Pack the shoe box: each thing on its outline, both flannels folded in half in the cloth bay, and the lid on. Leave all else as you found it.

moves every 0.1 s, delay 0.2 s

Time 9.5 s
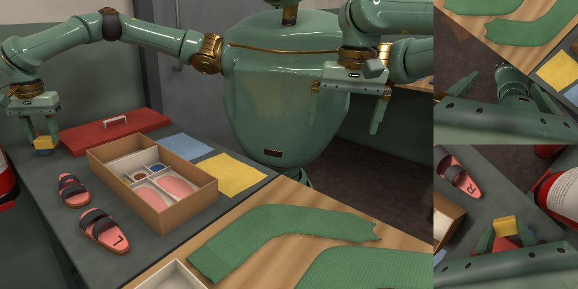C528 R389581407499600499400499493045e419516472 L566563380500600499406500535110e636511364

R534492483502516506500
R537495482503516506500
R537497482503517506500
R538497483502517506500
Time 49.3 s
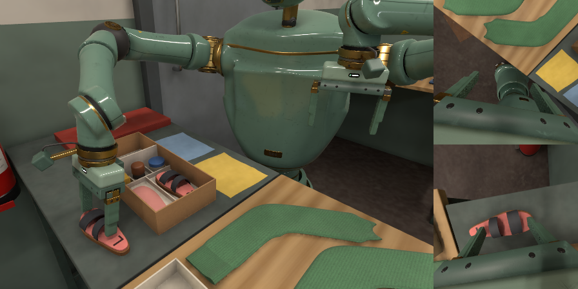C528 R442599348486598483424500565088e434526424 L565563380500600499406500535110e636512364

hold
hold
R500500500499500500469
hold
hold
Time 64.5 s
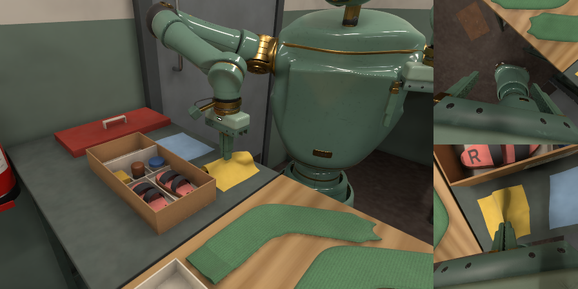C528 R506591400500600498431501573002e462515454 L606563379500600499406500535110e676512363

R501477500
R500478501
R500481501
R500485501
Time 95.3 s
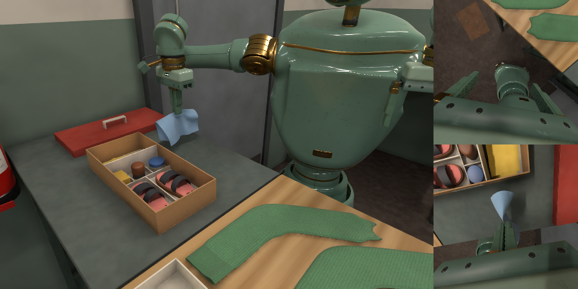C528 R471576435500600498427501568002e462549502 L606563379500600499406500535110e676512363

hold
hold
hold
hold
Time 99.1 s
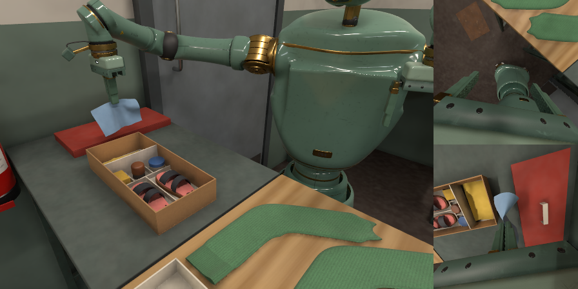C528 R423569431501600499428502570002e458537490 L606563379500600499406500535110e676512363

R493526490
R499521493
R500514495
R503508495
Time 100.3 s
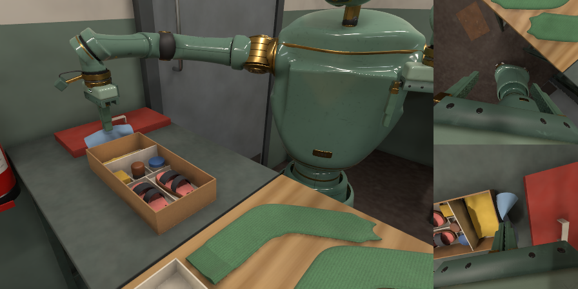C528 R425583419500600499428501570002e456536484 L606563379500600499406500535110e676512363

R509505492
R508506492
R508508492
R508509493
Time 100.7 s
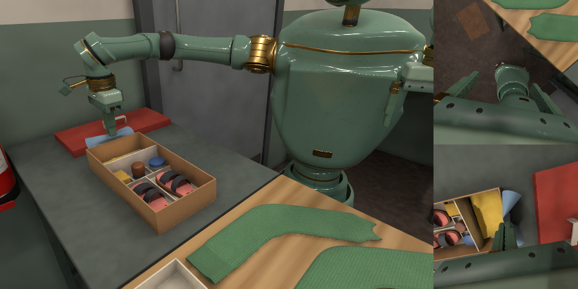C528 R428586416500600499428501570002e456536483 L606563379500600499406500535110e676512363

R507509494
R507509494
R507509493
R507510493
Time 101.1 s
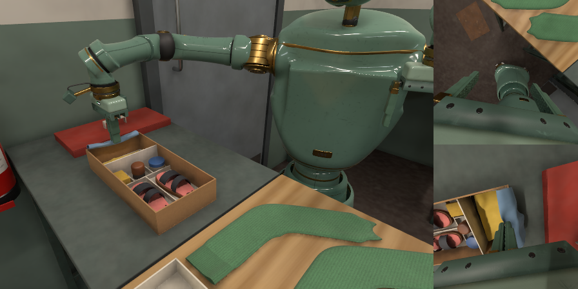C528 R431590413500600499428501570002e456536481 L606563379500600499406500535110e676512363

R506511494
R506510494
R507509493e499495495
R509507492
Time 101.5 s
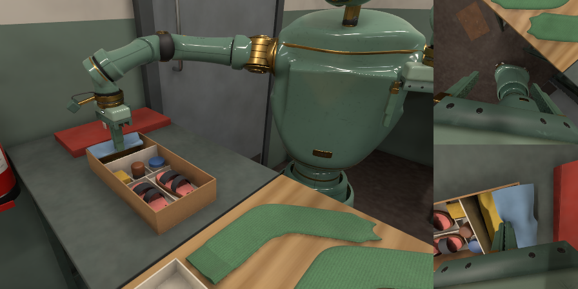C528 R434595410500600499428501570002e456536479 L606563379500600499406500535110e676512363

R510505491
R510504491
R510503491
R509502492
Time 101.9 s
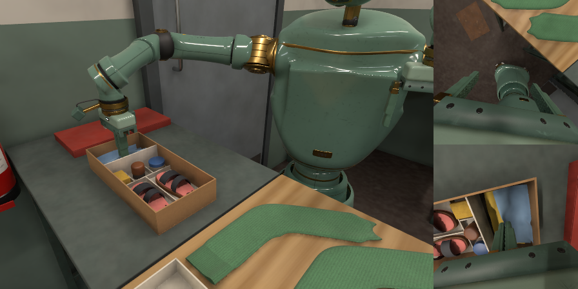C528 R438597406500600499428501570002e456534476 L606563379500600499406500535110e676512363

R507501493
R505500495
R503500497
hold
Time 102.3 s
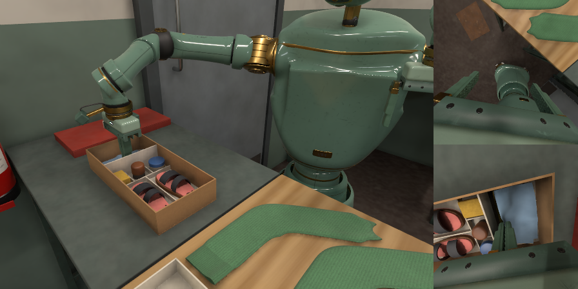C528 R441598403500600499428501570002e456533474 L606563379500600499406500535110e676512363

hold
hold
R499500502
R498500504
R498499503
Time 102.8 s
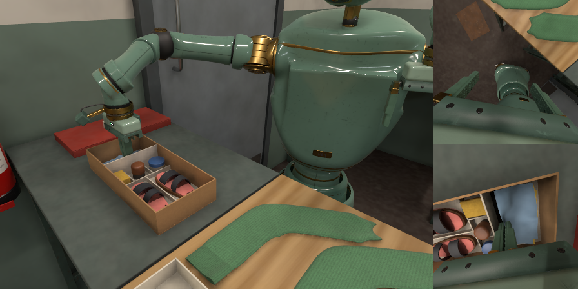C528 R441598403500600499428501570002e456533473 L606563379500600499406500535110e676512363

R499498501500500500514
R500499500500500500510
hold
hold
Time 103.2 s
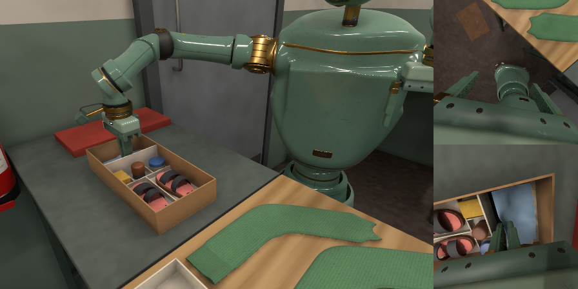C528 R440598404500600498428501570012e456533474 L606563379500600499406500535110e676512363

R500499501
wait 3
R501496500
R501492500
R500485500
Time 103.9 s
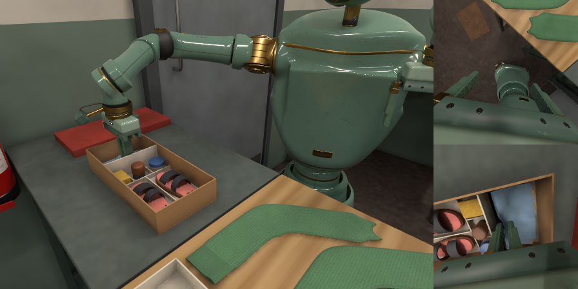C528 R440597404500600499428501570012e456533474 L606563379500600499406500535110e676512363

R500478501
R500471502
R500468503500500500533
R499468505
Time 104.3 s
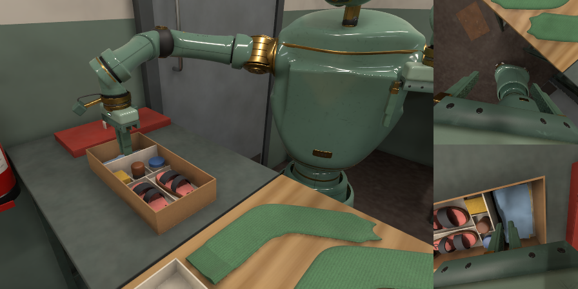C528 R440589404500600498428501570012e456531475 L606563379500600499406500535110e676512363

R498471509
R496475516
R494480521
R494485521
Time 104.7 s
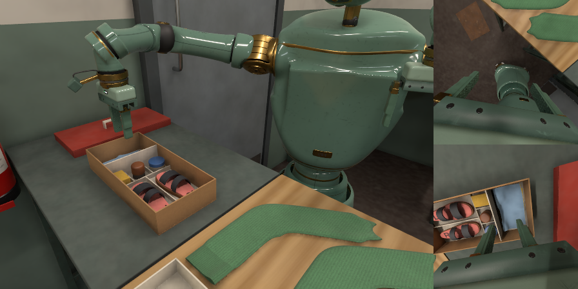C528 R439576409500600498428501570045e457529478 L606563379500600499406500535110e676512363

R495489518
R497492512
R498495507
hold
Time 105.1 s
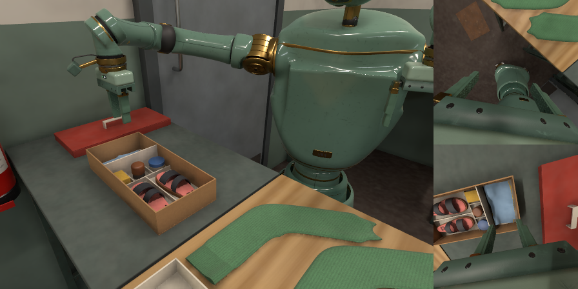C528 R437572415500600498428501570045e457531484 L606563379500600499406500535110e676512363

hold
R500500501
hold
R500499502
R498499504
R496500508
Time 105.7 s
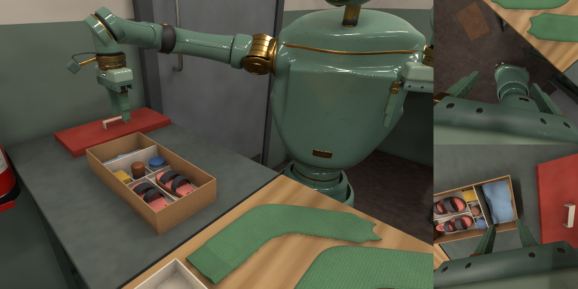C528 R437571416500600498428501570045e457531484 L606563379500600499406500535110e676512363

R492501516
R488502524
R485503531
R484504535
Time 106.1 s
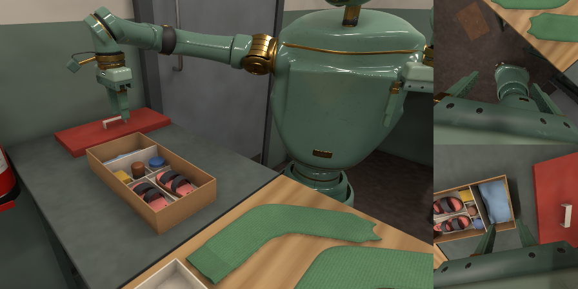C528 R434572421500600498428501570045e457534489 L606563379500600499406500535110e676512363

R483504536
R482503536
R481503536
R481503536
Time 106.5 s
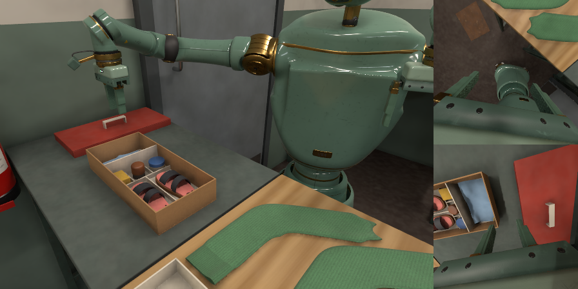C528 R426573437500600498428502570045e459543497 L606563379500600499406500535110e676512363

R482503535
R483505534e505508512
R483509533e506505513
R483514532e506506512
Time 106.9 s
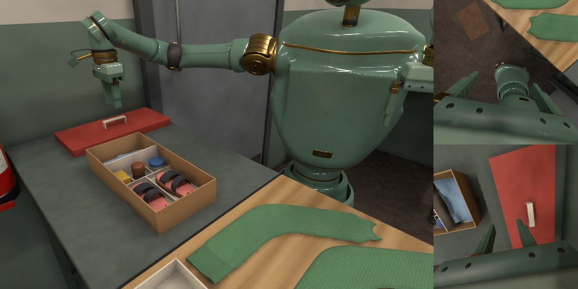C528 R418575451500600498428502570045e462549502 L606563379500600499406500535110e676512363

R487522526e506511510
R491529518e506515508
R495530509
R498529503
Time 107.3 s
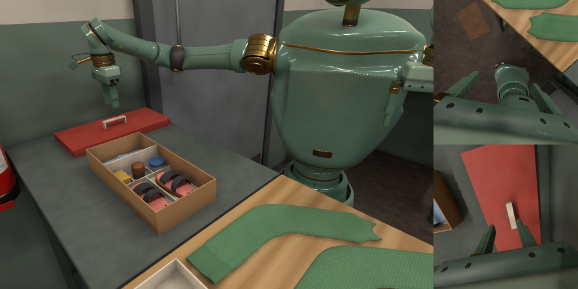C528 R412584462500600498428502570045e464553506 L606563379500600499406500535110e676512363

R500524501
R500519501
R500512501
R500507501
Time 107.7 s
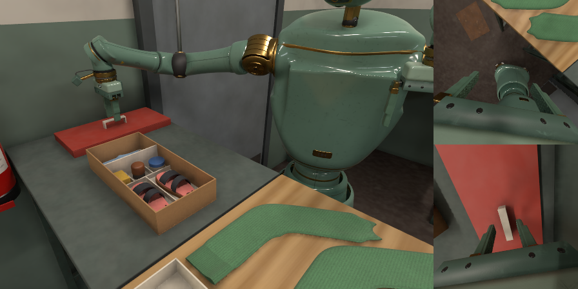C528 R412595463500600499428501570045e466558507 L606563379500600499406500535110e676512363

R501503500
hold
R500499500
hold
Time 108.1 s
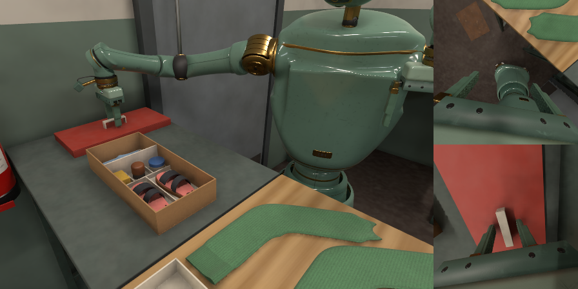C528 R412597463500600499428501570045e466559508 L606563379500600499406500535110e676512363

R500499501500500500462
hold
hold
hold
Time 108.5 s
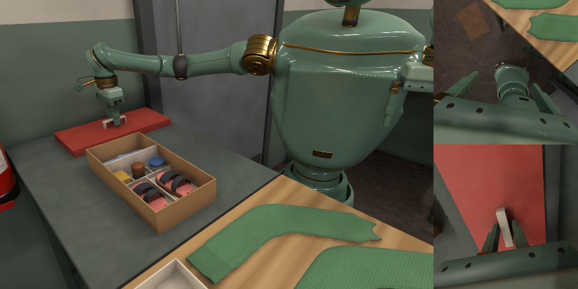C528 R412597463500600499428501570015e466559508 L606563379500600499406500535110e676512363

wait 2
R500496500
R500491500
R501483500
R501476500
R501469500
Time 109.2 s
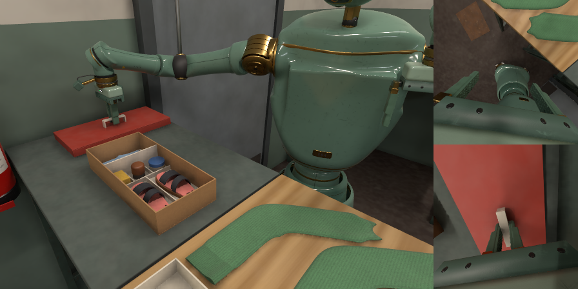C528 R412593463500600498428501570015e466557507 L606563379500600499406500535110e676512363

R502465499
R505465494500499500500
R508469488500498500500
R512478480500496500500
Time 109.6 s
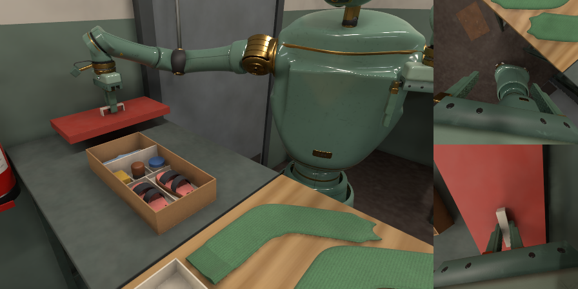C528 R412582463500600498428501570015e464551506 L606563379500600499406500535110e676512363

R515486474500494500500
R517491472500493500500
R518494472500492500500
R517496473500491500500
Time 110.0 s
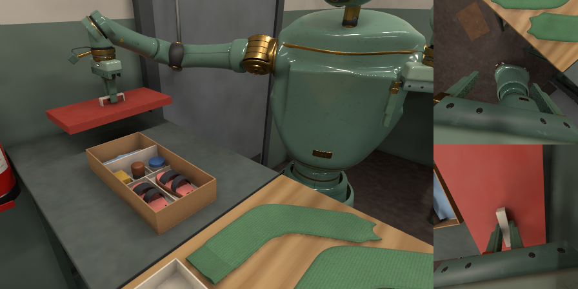C528 R418573454500600499424501565015e462547503 L606563379500600499406500535110e676512363

R515497474500489500500
R514497477499487499500
R514498479499486499500
R514499480500485500500
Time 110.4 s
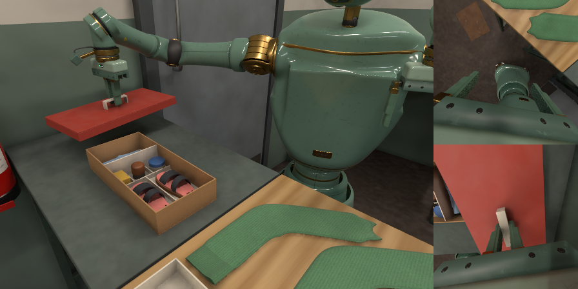C528 R425572441500600499414501551015e460543499 L606563379500600499406500535110e676512363

R513500480500485500500
R513500480500485500500
R513500480499485500500
R513500480499485500500
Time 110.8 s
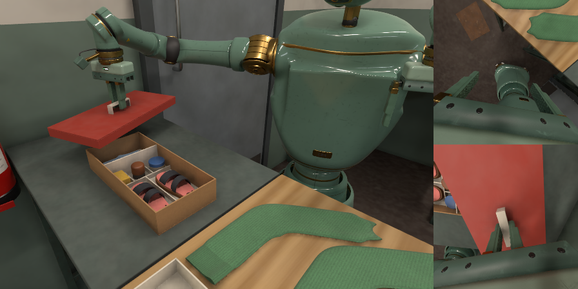C528 R431572433501600499405501531015e459541495 L606563379500600499406500535110e676512363

R513500479500485500500
R513500479500485500500
R513500478499485500500
R513500478499485500500
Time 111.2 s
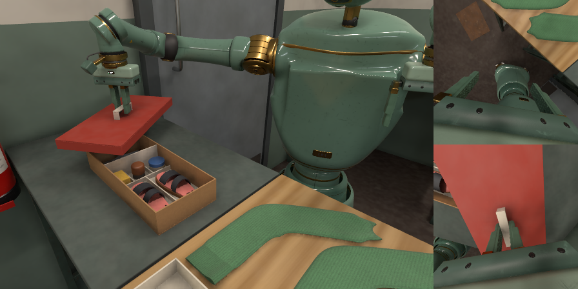C528 R436573424501600499400501509015e457537490 L606563379500600499406500535110e676512363

R512500478500485500500
R512499479500485500500
R513498480500485500500
R513499480499485500500
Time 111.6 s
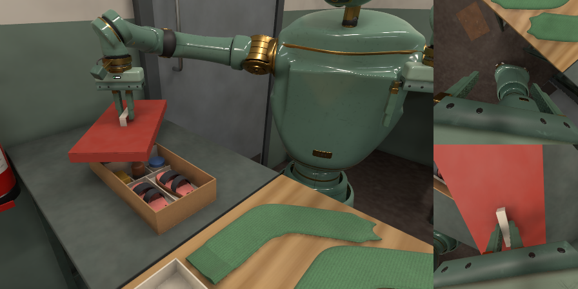C528 R441573416501600499401501489015e457533483 L606563379500600499406500535110e676512363

R512500480499485500500
R512500480500485500500
R512499479500485500500
R513499479500485500500e499497481
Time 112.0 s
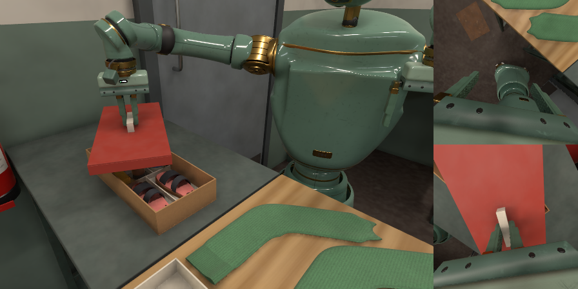C528 R446573407501600499406501467015e456529476 L606563379500600499406500535110e676512363

R513499479499485500500
R513500479499485500500
R512499479500485500500
R512501480500486500500
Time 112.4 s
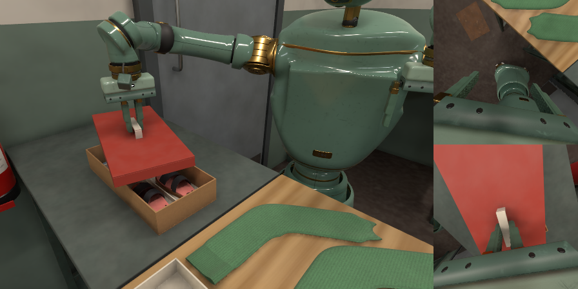C528 R452573397501600499417501444015e457528468 L606563379500600499406500535110e676512363

R511502482499487500500
R508507487499491500500
R504510493500495500500
R502511498
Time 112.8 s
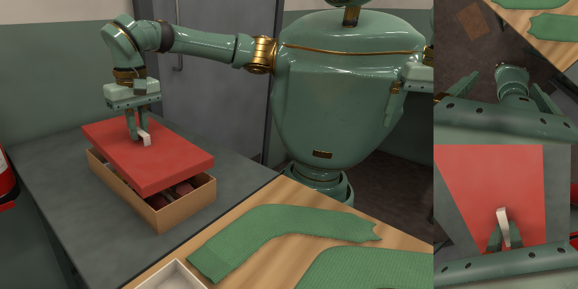C528 R456575389502600500428501430015e457527461 L606563379500600499406500535110e676512363

R500508500
R500503501
hold
hold
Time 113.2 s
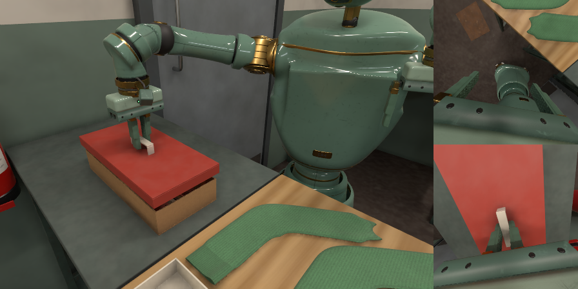C528 R456579389502600500430501429015e457528460 L606563379500600499406500535110e676512363

hold
R501501500
R501503500
R501505501e500498501
R501506501e501495501
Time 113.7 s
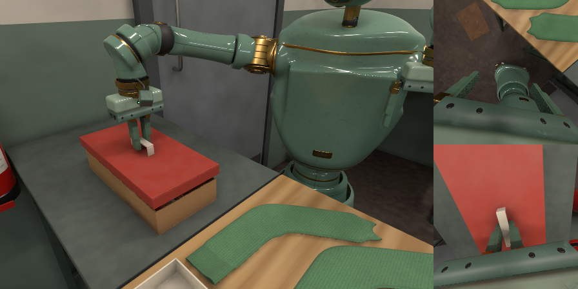C528 R456579389502600500430501429015e457528460 L606563379500600499406500535110e676512363

R500507501
R500506501
R500506501
R500503500
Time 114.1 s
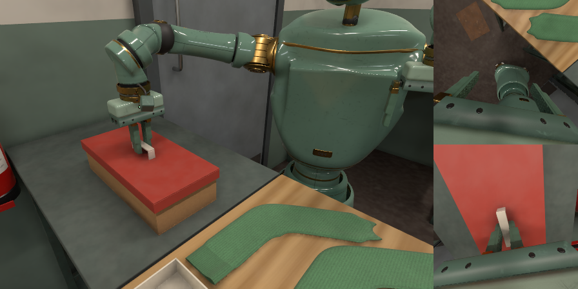C528 R457582389502600500429501429015e457527461 L606563379500600499406500535110e677512363

hold
hold
hold
R500500500
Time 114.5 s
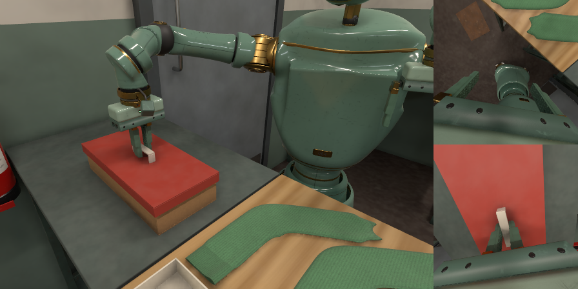C528 R457584389502600500430501429015e457527461 L606563379500600499406500535110e676512363

R500501501
R501503501
R501505501
R501506500
R500505500
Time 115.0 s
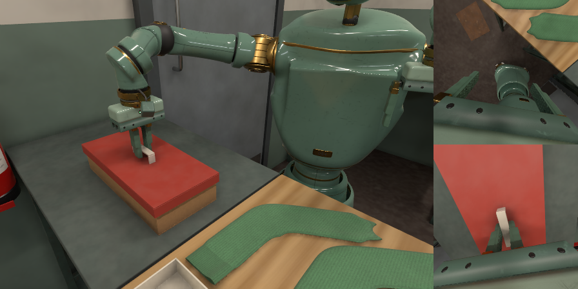C528 R457585389502600500430501429015e457528461 L606563379500600499406500535110e677512363

R500504501
R500504501e500497501
R500503501e501494499
hold
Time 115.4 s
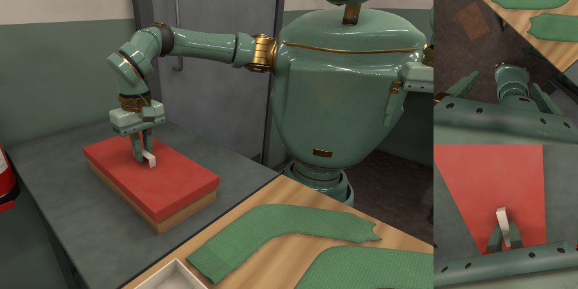C528 R457587389502600500429501429015e457528461 L606563379500600499406500535110e676512363

hold
hold
hold
R501503500
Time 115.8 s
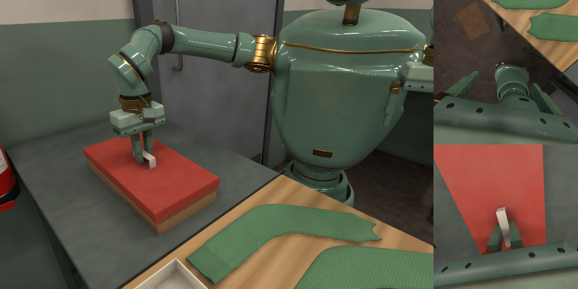C528 R457588389502600500430501429015e458527461 L606563379500600499406500535110e676512363

R501504500
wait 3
R500501500
R501499500500500500535
R501498500
hold
hold
R499498501
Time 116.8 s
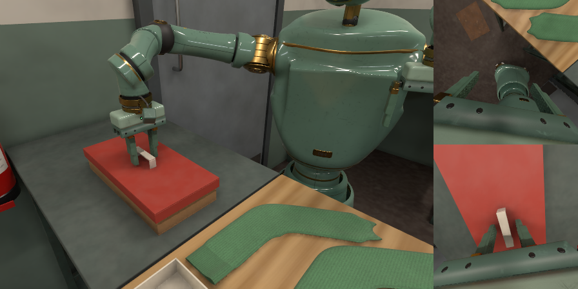C528 R457587389502600500430501429050e458527460 L606563379500600499406500535110e677512363

R499495500
R500490500
R501481500
R501473502500500500540
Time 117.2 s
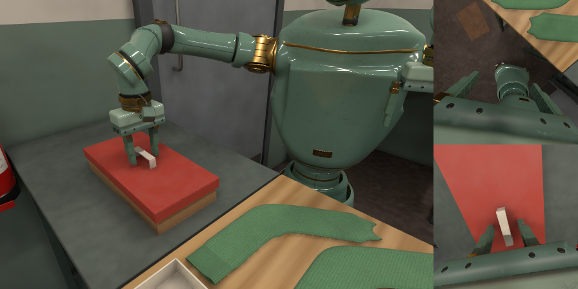C528 R456585389502600500430501429050e458526460 L606563379500600499406500535110e676512363

R502466506500501500540
R505463512500502500540
R510469523500507500517
R515478532500513500500
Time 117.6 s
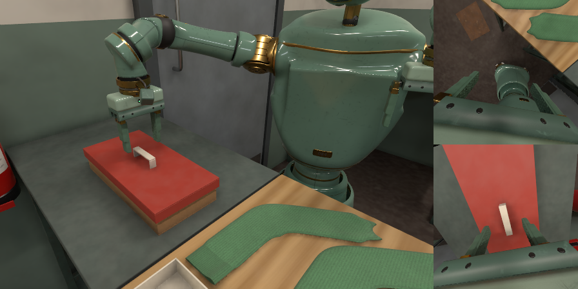C528 R457574390502600499429501430092e459521463 L606563379500600499406500535110e676512363

R517486538501515499500e498505533
R517489539501514499500e498511533
R517491539501514500500e499513532
R517491539501514500500e500515530
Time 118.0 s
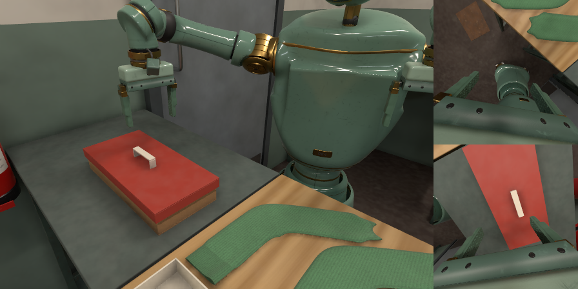C528 R464565405502600499417501445100e458522477 L606563379500600499406500535110e676512363

R518492538501514499500
R517494534501513499500
R513496525501510499500
R508497517501506500500
